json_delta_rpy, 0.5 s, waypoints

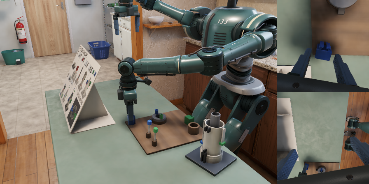R 474 -219 333, 0 1 -100, -97 -24 0, 110. L 596 115 52, -1 -1 -100, 22 98 -1, 47. Base. Camera 887 956 546, -34 -85 -40, -93 38 -3

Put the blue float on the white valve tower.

{"right": {"position": {"x": -0.2, "y": -0.1, "z": 0.1}}, "left": {"position": {"x": 0.1, "y": -0.2, "z": -11.7}, "rotation": {"roll": 0.0, "pitch": 0.1, "yaw": -0.1}, "grip": 0.06}, "base": {"forward": 0.0, "left": 0.1, "turn_left": 0.0}}
